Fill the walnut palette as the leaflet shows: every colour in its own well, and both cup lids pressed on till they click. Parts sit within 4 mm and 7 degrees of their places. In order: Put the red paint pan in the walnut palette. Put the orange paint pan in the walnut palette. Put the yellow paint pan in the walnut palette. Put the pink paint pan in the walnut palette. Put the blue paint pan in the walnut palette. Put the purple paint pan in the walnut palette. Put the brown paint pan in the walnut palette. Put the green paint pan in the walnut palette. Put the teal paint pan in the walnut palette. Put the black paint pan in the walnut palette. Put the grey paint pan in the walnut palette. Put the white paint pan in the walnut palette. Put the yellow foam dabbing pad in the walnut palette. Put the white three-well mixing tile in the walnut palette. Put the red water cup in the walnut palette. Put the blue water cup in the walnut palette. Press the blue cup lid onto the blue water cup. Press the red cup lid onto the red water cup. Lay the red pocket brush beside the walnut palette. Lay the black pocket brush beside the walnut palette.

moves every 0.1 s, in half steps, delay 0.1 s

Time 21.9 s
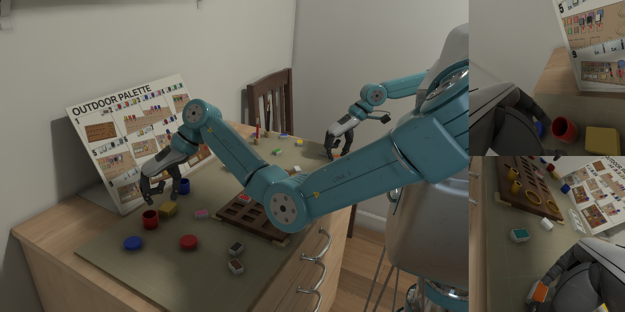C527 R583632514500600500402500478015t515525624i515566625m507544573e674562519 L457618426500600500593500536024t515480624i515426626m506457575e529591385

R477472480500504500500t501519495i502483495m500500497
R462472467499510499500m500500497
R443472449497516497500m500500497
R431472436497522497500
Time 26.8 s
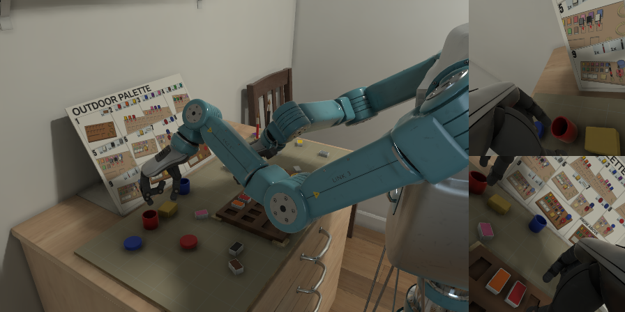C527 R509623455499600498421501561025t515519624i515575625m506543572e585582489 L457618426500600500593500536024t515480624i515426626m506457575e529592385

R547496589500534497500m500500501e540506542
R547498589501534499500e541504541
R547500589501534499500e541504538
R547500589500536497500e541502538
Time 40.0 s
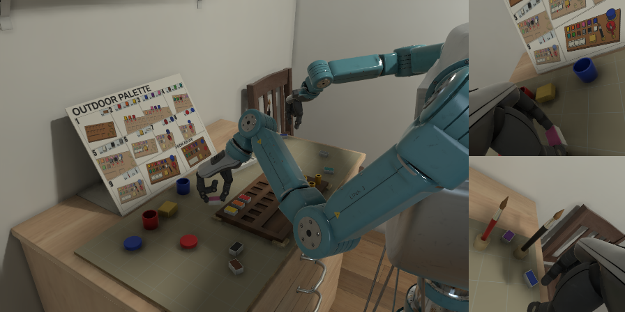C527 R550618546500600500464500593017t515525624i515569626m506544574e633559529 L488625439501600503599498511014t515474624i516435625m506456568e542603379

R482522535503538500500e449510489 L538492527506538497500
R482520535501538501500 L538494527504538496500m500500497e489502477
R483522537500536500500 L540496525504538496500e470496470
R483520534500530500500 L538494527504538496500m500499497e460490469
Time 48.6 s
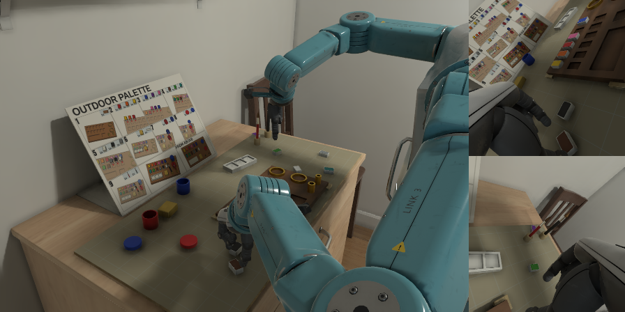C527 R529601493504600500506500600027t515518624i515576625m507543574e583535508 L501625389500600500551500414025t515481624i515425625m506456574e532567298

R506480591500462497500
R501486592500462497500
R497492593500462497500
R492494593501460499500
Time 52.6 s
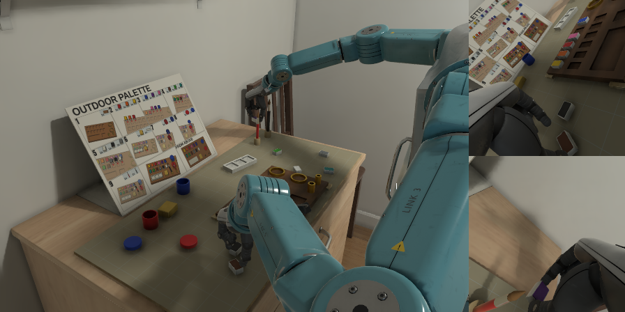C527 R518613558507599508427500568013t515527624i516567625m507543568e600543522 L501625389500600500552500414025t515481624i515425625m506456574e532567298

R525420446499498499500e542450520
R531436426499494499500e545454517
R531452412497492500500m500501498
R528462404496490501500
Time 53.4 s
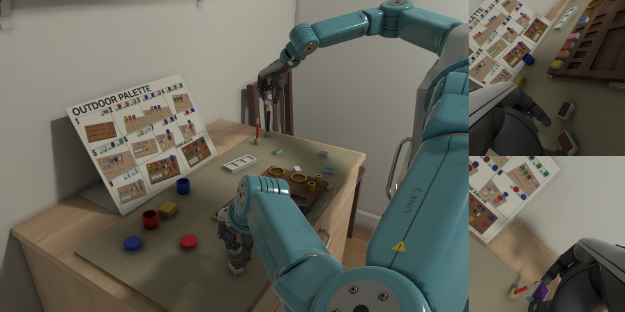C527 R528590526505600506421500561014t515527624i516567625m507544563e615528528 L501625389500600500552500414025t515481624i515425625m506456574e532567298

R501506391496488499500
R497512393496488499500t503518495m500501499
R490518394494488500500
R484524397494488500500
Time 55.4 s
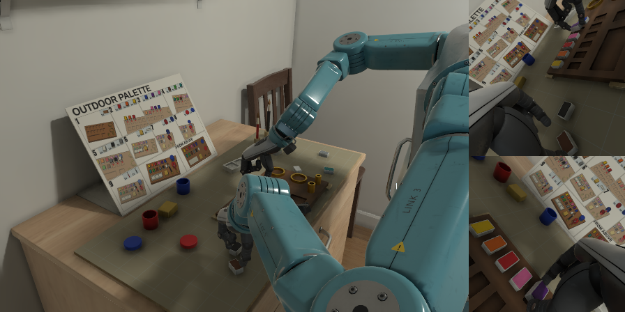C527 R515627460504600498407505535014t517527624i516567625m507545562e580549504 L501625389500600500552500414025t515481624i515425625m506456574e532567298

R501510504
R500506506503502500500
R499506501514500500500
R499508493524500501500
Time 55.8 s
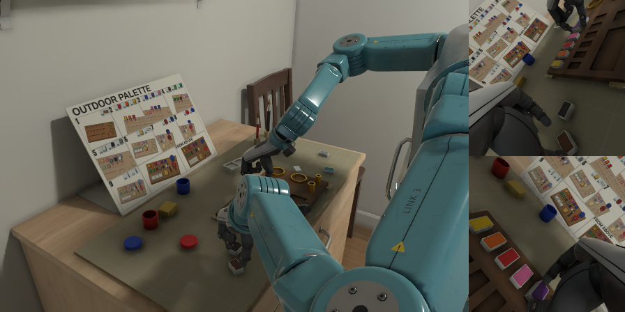C527 R515629461504600498407505537014t517527624i516567625m507545562e580550504 L501625389500600500552500414025t515481624i515425625m506456574e532567298

R500506494520500500500t501517495
hold
R500504500
hold
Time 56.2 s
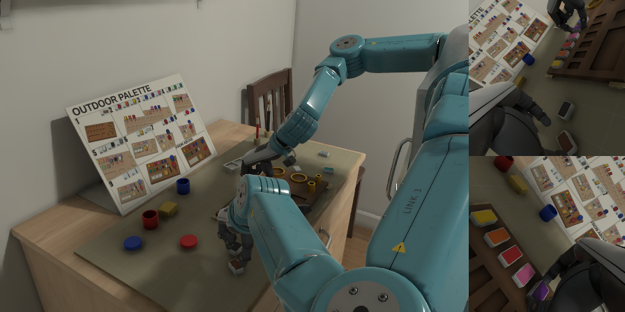C527 R515629460504599511407500537014t517527624i516567625m507545562e576550499 L501625389500600500552500414025t515481624i515425625m506456574e532567298

hold
Rt501509498i501492498 L499524501
R500502500t501500500i500499500 L497544500500498500500t500498500i500503500
Rt500499500i500501500 L499540499t500495500i500505500
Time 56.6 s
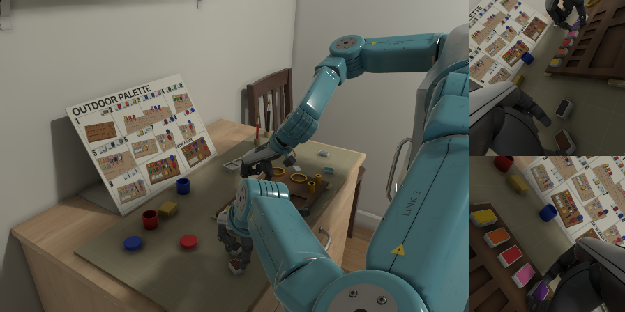C527 R515629460504599511407500537015t517527624i516567625m507545562e576550499 L501628389500600500552500414025t515481624i515426625m506456574e532568299

Rt500499500i500502500 L500522500i500505500
R500502500t500498500i500502500 L500508500t500496500i500505500
R500500500t500497500i500503500 Lt500497500i500505500
R503484506t500493500i500506500m500499504 Lt500497500i500505500
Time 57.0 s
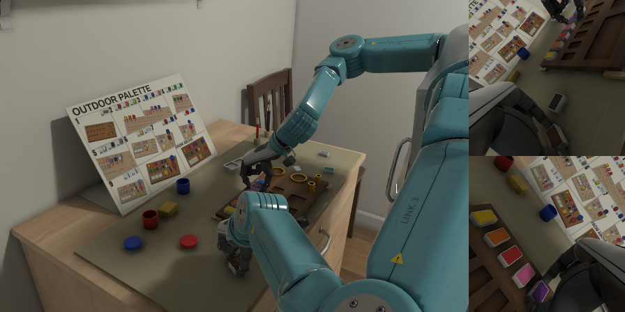C527 R515629460504599511407500537018t516525624i516569625m507545562e576550499 L501633389500600500552500415017t515476624i515431625m507456574e534572299

R504468516t499495500m500499506 Lt500499500i500503500
R510466535499492501500i499503500m500498507e525464540 Lt500494499i501506498
R517476554497480500500i499500500m500499507 L501498501t501487497i502513496m500500497
R521484564497470500500 L501488504t501482495i502517494
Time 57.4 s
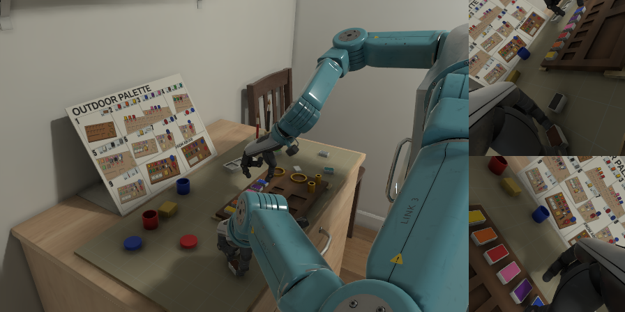C527 R516624466503599510406500533025t516520624i515575625m507543569e579546503 L501632389500600500552500415015t515475624i515434625m507456574e534572299

R521490566497464500500m499500504 L501476510i502516495m500500497
R521494566496462501500 L506468523501494499500t501482495i502517495m500500497
R520494565496462501500e562472548 L511464540501486496500i503517495m500500497
R521496566496462499500 L518464566500478494500m500500497
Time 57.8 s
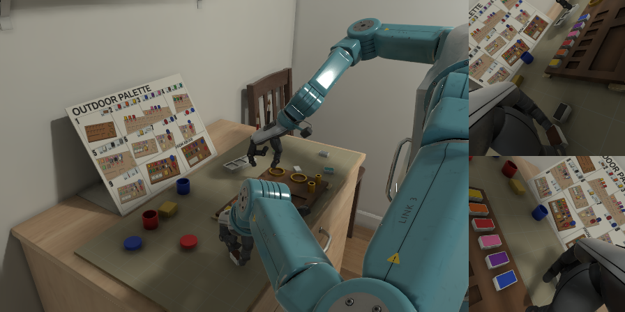C527 R521622479500600508400500508025t516519624i515574625m506543574e592541517 L502627392501600501555500416014t515474624i515435625m507456570e533572300

R521498566496462499500 L527468589499472493500
R521500566496462499500e544472524 L530476603500470492500m500500497
R520500565496462499500e533472516 L531484605501470493500
R517498557496466499500e524476510 L528492590501474493500
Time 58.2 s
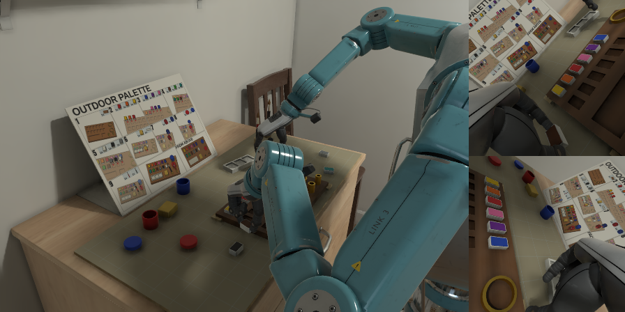C527 R525621493499600506402501480025t516519624i515574625m506543574e603535523 L508621411506600501570497429014t515474624i516435625m507456566e530590319

R513498547497472500500e520492508 L524498575503478494500t502482495m500500497
R511500542500476500500e528522514 L520504568501480496500
R514504548499472499500e544560521 L520510571501482496500
R517504559497464497500e547576518 L523516576501484496500
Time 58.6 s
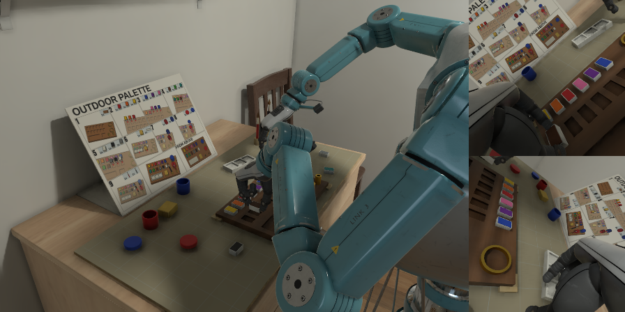C527 R528621504499600504408500460025t516519624i515574625m506543574e608534526 L513621428510599504581494442014t515474624i516435625m507456563e531599341

R521506566497460497500e531566508 L520524565501490499500
R521506564496460499500e511548500 L513530544
R520512559496464499500 L507522521
R517518557499472499500 L503510508
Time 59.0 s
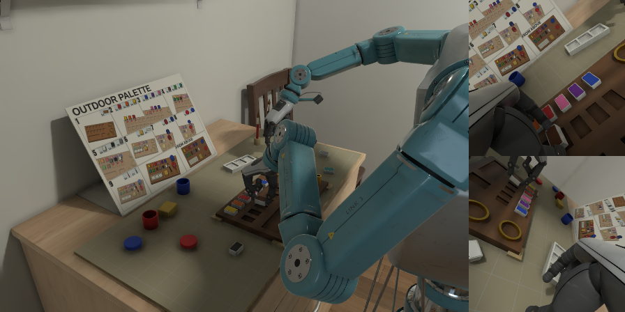C527 R533622517500600500422500437025t516519624i515574625m506543574e615547528 L516626439511599505584493447014t515474624i516435625m507456563e534603355

R511516540500482500500
hold
L500500497
hold
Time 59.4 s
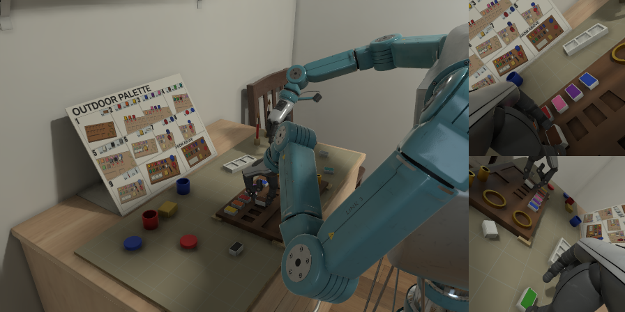C527 R535625524500600499430499429025t516519624i515574625m506543574e613552527 L517627440511599505584494447014t515474624i516435625m507456563e534603356

R500500500
L500502500500498500500
L499508499500496500500
L497510497
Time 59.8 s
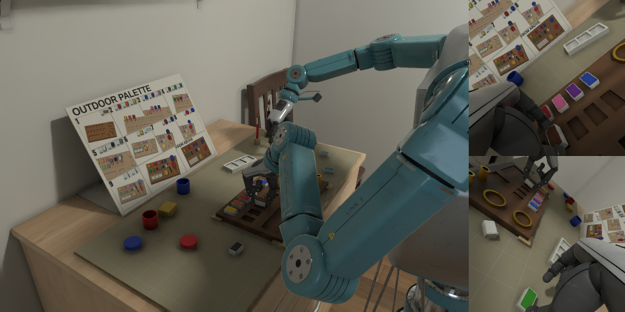C527 R535625524500600500430500429025t516519624i515574625m506543574e613552527 L516627440511599505585494447014t515474624i516435625m507456563e535603355

L496508496
L494506497497498503500
L501508501492500514500
L507508504490500521500
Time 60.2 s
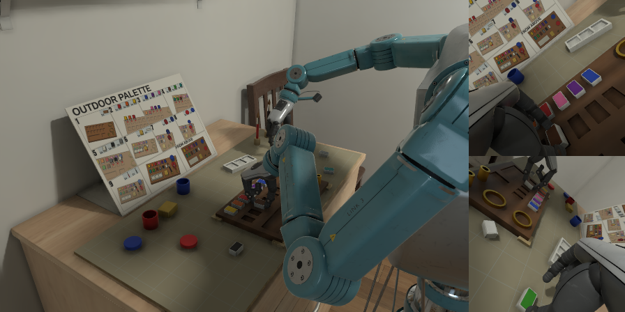C527 R535625524500600500430500429025t516519624i515574625m506543574e613552527 L516629440509600504586495449014t515474624i516435625m507456563e535604355

L507506501493500516500
L503504500
hold
hold
R499522501 Lt502489497i501510497m500499500
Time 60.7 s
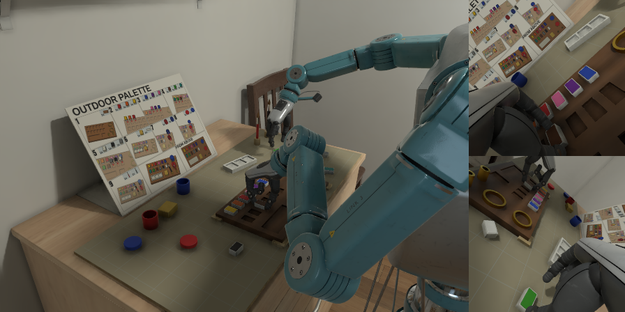C527 R535625524500600500430500429025t516519624i515574625m506543574e613552527 L516629440499600500586501448014t515474624i516435625m507456563e536604357

R499544501t499502500i500498500 L501502501t500498500i500502500m500499500
R497540500t499505500i500496500 Lt500501500i500499500m500501500
R499522501 Lt500501500i500499500m500501500
R500510500t500504500i500496500 L503502500t500502500i500498500
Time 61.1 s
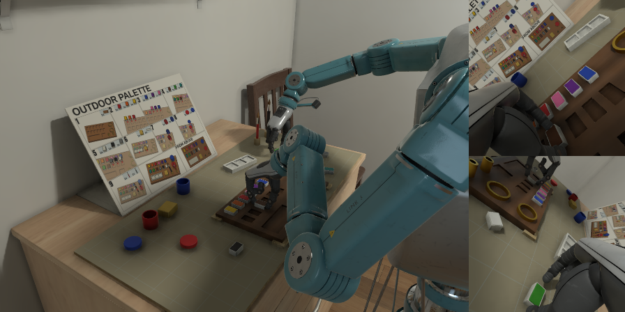C527 R534631524500600500430500429022t515521624i515573625m506543574e612556525 L516629440499600500586501448016t515475624i515434625m507455563e536604357

R500502500t500503500i500496500 L501498499t500502500i500497500
Rt500503500i500496500 L499482496t500504500i500496500
Rt500503500i500496500 L496466490t500502500i500498500e484488499
Rt500501500i500498500 L493468482500508500500t500503500i500496500m500500504
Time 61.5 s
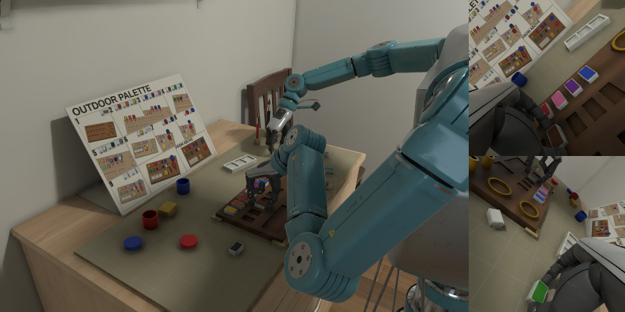C527 R534632524500600500430500429016t515525624i515569625m506543574e611557525 L516628440500600500586500448019t515478624i515430625m507456563e535604357

R499498499t501505499i501494499m500501500 L490480476500518500500m500501506
R497490494t501512497i501488497m500500497 L487488473500528500500i500497500m500500509
R497478489500502500500t501518495i502483495 L487490470500536500500
R496472473500510500500m500500497 L487492470499538499500m499499505
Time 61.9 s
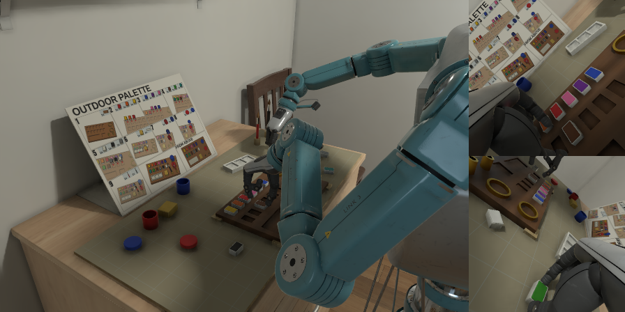C527 R534631523500600500430500429014t515527624i516567625m506543573e611556525 L515623435499600500579500438023t515480624i515427625m507457569e531601351

R491470455500522497500t502518495i503482495m500500497e514462514 L490496470499538499500
R486472438499532496500m500500497e508454511 L489496472500540500500
R482474425497536497500m500500497e497450506 L487496470501540499500m500500501
R480478418497538497500m500500497 L487496470501538499500
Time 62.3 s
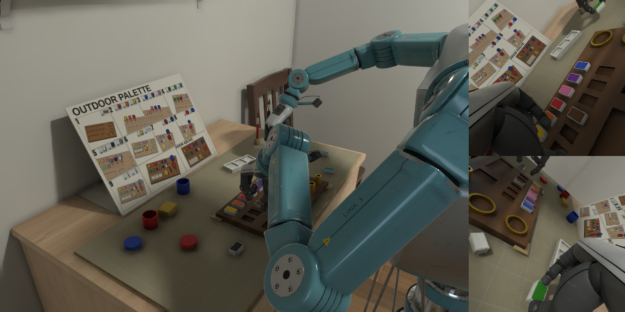C527 R532626515502600500420501440013t515527624i516567625m506543569e614549528 L512622429499600499558500418024t515480624i515426625m506456574e526595339

R482482417497538497500 L489498472500536500500
R482488422497534497500m500500497 L487498473500534500500
R483490429497532497500e455448477 L487500476500532500500
R486492429497532497500e466490483 L490500476501532499500
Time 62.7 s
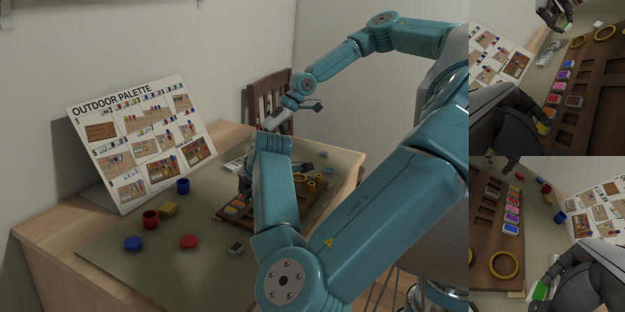C527 R528622498503600498407502463013t515527624i516566625m506543566e607536525 L510621423499600500534500406024t515480624i515426625m506456574e522588329

R483494424497536497500m500501498e475524489 L490500473500534497500
R479494419497540497500e472538486 L489500472499536499500
R476494417497540500500e459536476 L487502470500538500500
R476494414497540500500 L487502470500540500500
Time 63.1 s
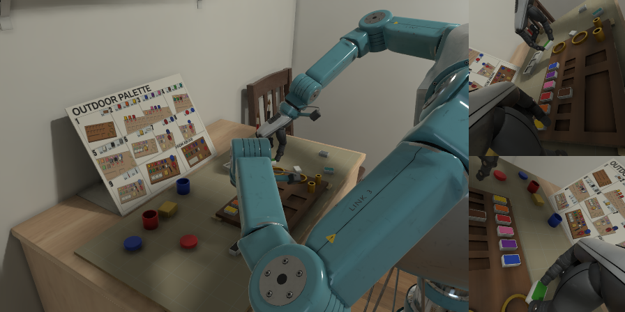C527 R525620481505600495401504487013t515527624i516566625m506544563e600537522 L507621417500600500509500400024t515480624i515426625m506456574e520582323

R479498414497540500500 L487502470500540500500
R479498414496540499500 L487502470500540500500
R479500414496540499500e435524441 L487504470500538500500
R479502414497540500500e435522432 L487506470500538500500
